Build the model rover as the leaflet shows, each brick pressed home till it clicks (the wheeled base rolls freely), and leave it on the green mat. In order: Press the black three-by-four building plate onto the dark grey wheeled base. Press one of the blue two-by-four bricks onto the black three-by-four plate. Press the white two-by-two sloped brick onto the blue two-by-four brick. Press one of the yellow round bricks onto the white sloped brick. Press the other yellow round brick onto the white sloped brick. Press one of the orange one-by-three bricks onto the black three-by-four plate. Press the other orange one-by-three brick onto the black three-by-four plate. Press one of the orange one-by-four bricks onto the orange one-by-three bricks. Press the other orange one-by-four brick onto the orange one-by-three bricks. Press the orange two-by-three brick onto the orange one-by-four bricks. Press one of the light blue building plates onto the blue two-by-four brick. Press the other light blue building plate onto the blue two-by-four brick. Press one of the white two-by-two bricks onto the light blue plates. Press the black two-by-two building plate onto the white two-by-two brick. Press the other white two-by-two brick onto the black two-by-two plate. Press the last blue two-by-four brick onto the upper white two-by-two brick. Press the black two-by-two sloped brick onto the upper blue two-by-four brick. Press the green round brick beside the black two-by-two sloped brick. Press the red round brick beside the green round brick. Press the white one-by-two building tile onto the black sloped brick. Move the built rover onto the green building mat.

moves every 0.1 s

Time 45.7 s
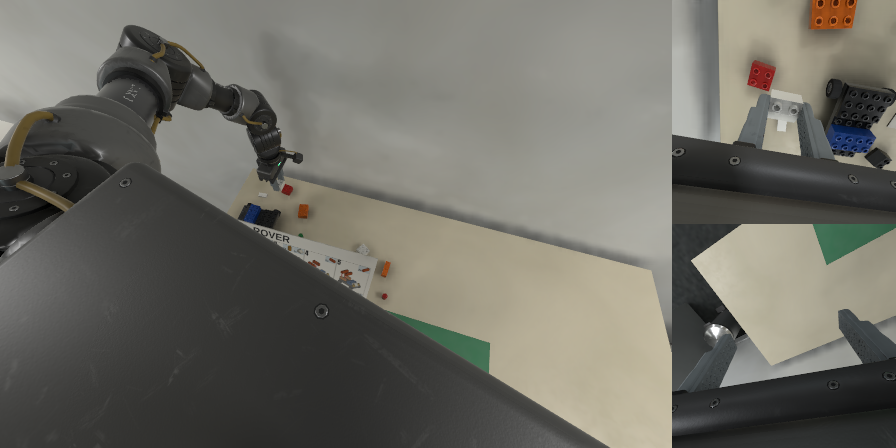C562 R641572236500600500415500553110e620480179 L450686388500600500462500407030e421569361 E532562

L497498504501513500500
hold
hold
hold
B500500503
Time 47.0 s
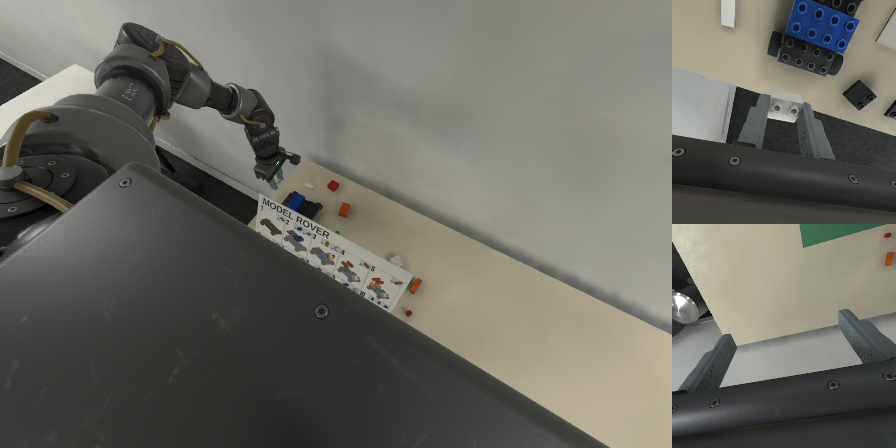C562 R641572236500600500415500553110e620480179 L449686389500600501457501409030e421568361 E532562

R500500500 B499500576
B498500569
B499500563
B499500552
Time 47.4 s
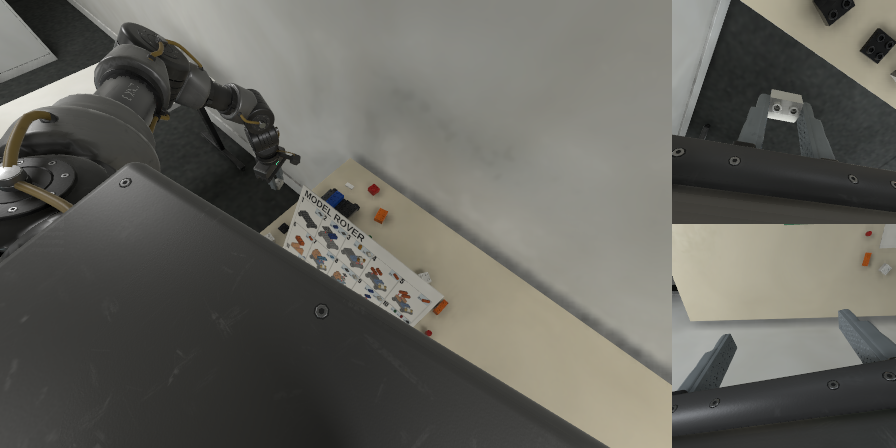C562 R641572236500600500415500553110e620480180 L449686389500600501457501409030e421568361 E532562

B499500540
R501500498 L502499500 B499500525
hold
R501500497 L503499500 B499500493
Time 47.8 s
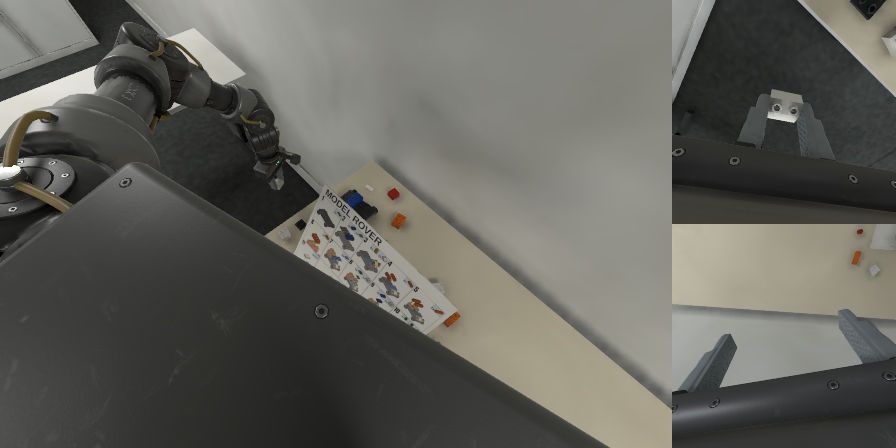C562 R641572236500600500415500553110e620480179 L450686389500600501457501410030e421568361 E532562

B495500475
R501501498 B491500457
R500500496 L502498498 B489501444
R500500495 L501498498 B487501434
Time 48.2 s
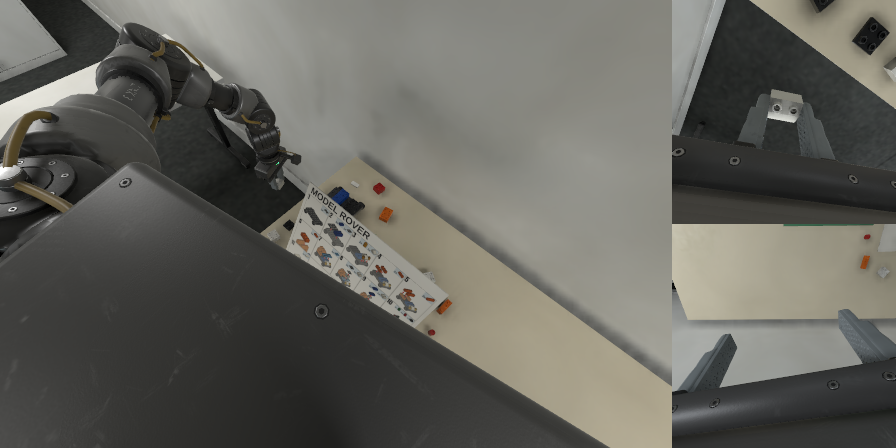C562 R641572235500600500415500553110e620480179 L450686388500600500457501409030e421568361 E532562

L502499499 B485501429
B485501430
R499499500 B486501435
B489501444
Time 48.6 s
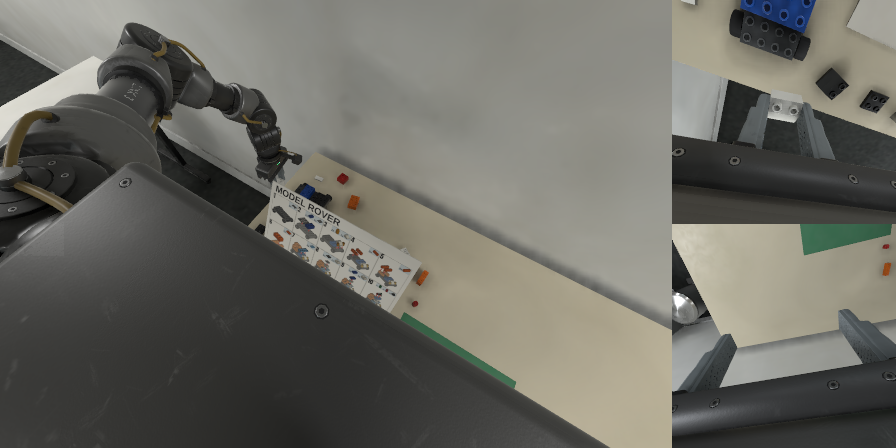C562 R641572235500600500415500553110e619480179 L451686389500600501457501410030e421569362 E532562

B492501459
R500500502 L498500501 B495500476
L498501501
R499500504 L497501501
